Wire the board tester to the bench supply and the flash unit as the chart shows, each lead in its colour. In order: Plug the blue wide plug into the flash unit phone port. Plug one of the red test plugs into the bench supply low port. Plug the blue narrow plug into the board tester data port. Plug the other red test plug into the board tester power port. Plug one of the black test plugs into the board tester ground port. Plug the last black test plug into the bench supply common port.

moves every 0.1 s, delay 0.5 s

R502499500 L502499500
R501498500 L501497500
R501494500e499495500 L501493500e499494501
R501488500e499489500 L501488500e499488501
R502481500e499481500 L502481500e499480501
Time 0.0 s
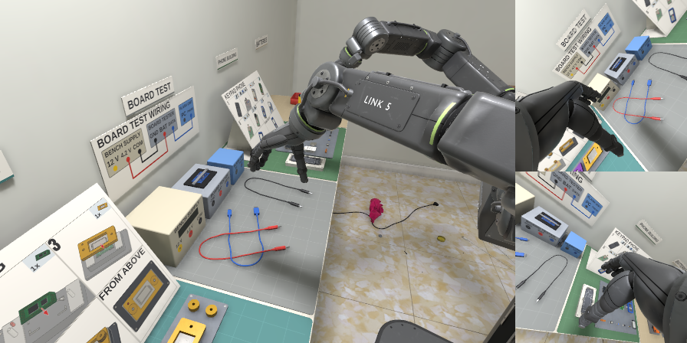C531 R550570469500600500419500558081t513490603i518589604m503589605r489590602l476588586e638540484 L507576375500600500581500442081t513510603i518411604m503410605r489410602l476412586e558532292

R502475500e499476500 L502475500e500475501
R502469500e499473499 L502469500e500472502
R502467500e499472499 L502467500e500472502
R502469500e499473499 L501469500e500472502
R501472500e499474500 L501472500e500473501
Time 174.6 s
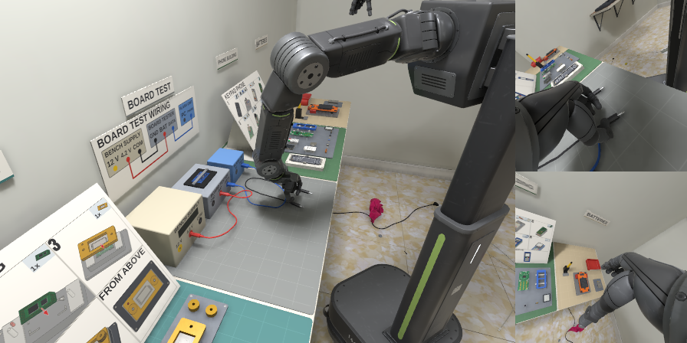C531 R603520581500600500456500590081t513490603i518589604m503589605r489590602l476588586e688489552 L527643441517598489444500417010t515477591i515444591m505464562r492466556l482467550e518532406

L501507501500503501500
L502507500
L502506499
L501506499
L501506499
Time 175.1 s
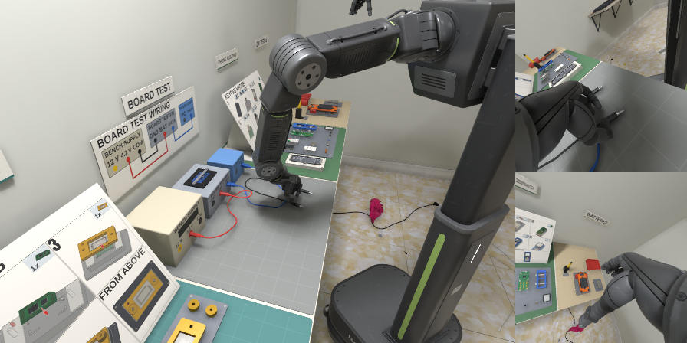C531 R603520581500600500456500590081t513490603i518589604m503589605r489590602l476588586e688489552 L527644441517598488442500419010t515477591i515444591m505464562r492466556l482467550e518533408

L501507500e500508504
L501506500
L501504499
L501502500500500500500
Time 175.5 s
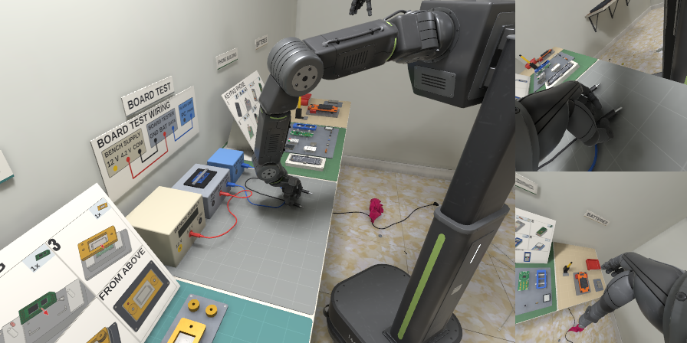C531 R603520581500600500456500590081t513490603i518589604m503589605r489590602l476588586e688489552 L527647442516598487440500420010t515477591i515444591m505464562r492466556l482467550e517535410

hold
L502501499
hold
L501501499
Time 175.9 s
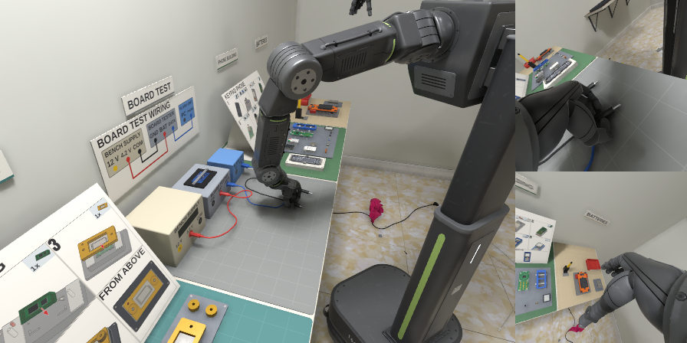C531 R603520581500600500456500590081t513490603i518589604m503589605r489590602l476588586e688489552 L527649442516598487440500420010t515477591i515444591m505464562r492466556l482467550e517537412

hold
hold
L501501500
hold
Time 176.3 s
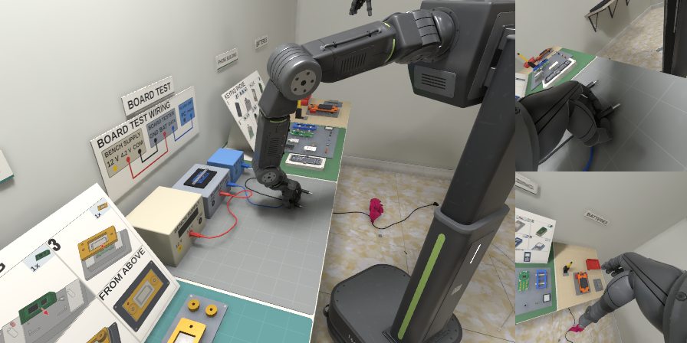C531 R603520581500600500456500590081t513490603i518589604m503589605r489590602l476588586e688489552 L527650442516598487440500420010t515477591i515444591m505464562r492466556l482467550e517538412

L501499500
Li499500500
hold
Lt499501500
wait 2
Lt500499500i500501500
Lt500495500i500505500
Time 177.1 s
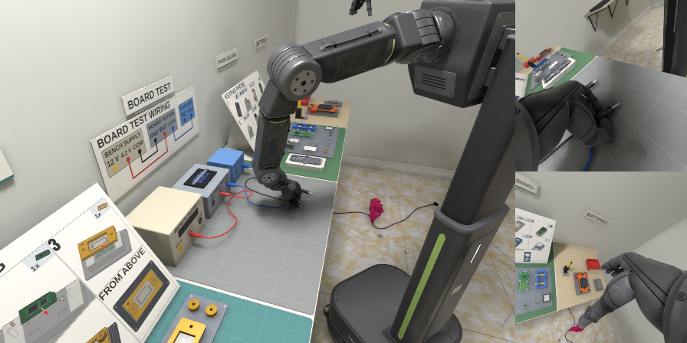C531 R603520581500600500456500590081t513490603i518589604m503589605r489590602l476588586e688489552 L527650442516598487440500420010t515477590i514444591m505464562r492466556l482467550e517538412

hold
Li500505500
Li501505500
Li501505500
Lt501498500i501505500
L501500499t501501499i500501499
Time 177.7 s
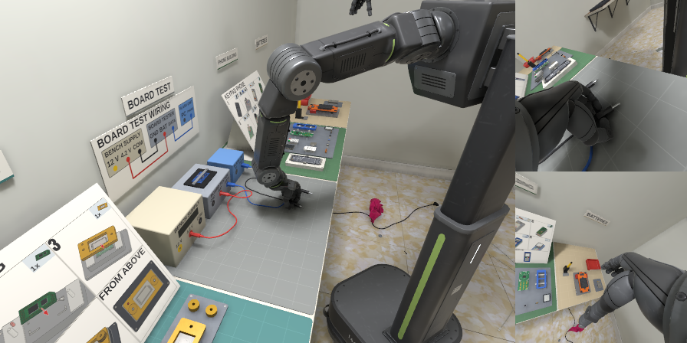C531 R603520581500600500456500590081t513490603i518589604m503589605r489590602l476588586e688489552 L527650442516598487440500420007t514475590i515447592m505464562r492466556l482467550e517538412

Lt501498498i500503497m500500498r500500498l500500498
Lt500497498m500500497l501500498
Lt500495498i500504498r500500497
L502500500m500500497l501499498
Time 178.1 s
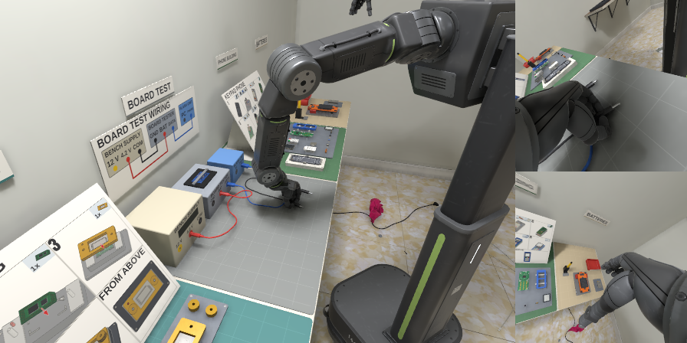C531 R603520581500600500456500590081t513490603i518589604m503589605r489590602l476588586e688489552 L527650442516598487440500420003t514473590i516452592m505464562r492466556l482467550e517538412

Li501504499m500500497r500500498l501500498
L502501500r500500498l500500498
Lm500500497r500500498l500500498
L501500499t501496499r500500498l500500498
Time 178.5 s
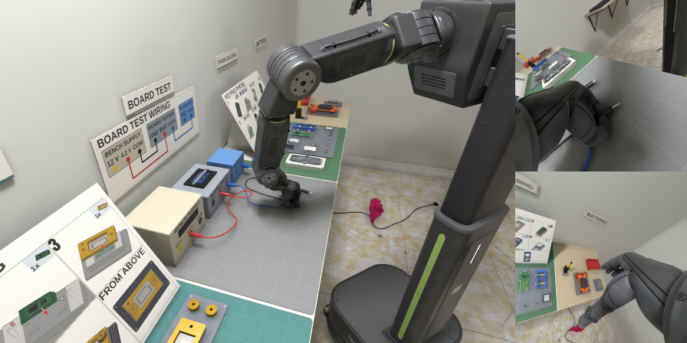C531 R603520581500600500456500590081t513490603i518589604m503589605r489590602l476588586e688489552 L527650441516598487440500420002t515473589i516453591m505464560r492466554l482467549e517538412

hold
Lm500500498r500500498l500500498
hold
hold
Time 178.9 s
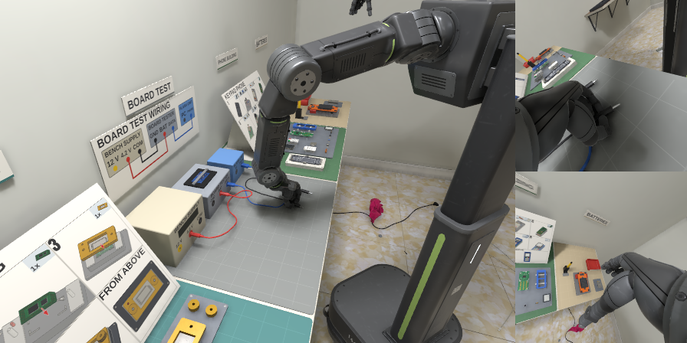C531 R603520581500600500456500590081t513490603i518589604m503589605r489590602l476588586e688489552 L527651442516598487440500420001t514472589i516453591m505464557r492466552l483467547e517538412

L501498499t500495499m500499499r499499498l500499499
L501496499
L502494498t501494498i501505498m500499499
L502492498
L502492496500501500500
L502492495500503500500
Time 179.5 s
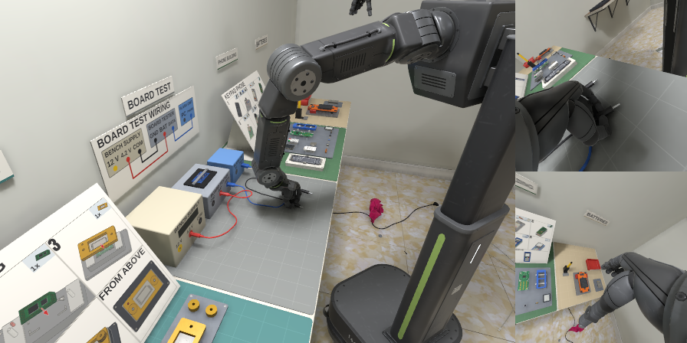C531 R603520581500600500456500590081t513490603i518589604m503589605r489590602l476588586e688489552 L527650441516598487440500420001t515472589i516453591m505464554r492466549l482467544e517538412

L502493493500507500500
L501494492500510500500
L501495491500513500500
L501495490500514500500
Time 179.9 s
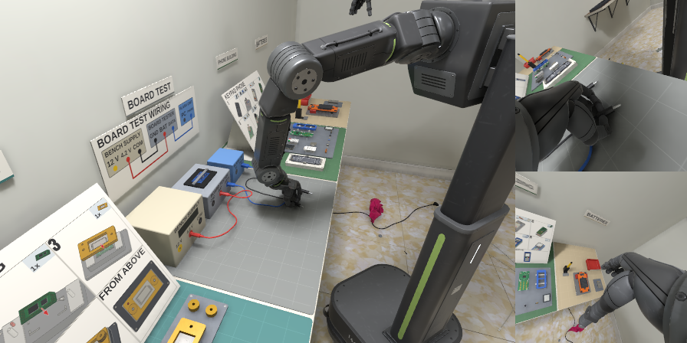C531 R603520581500600500456500590081t513490603i518589604m503589605r489590602l476588586e688489552 L527649441516598487440500420002t514472590i517453592m505462553r491465547l482466543e517537411

L500496490500515500500
L500496489500516500500
L499497488500517500500
L498497488500517500500
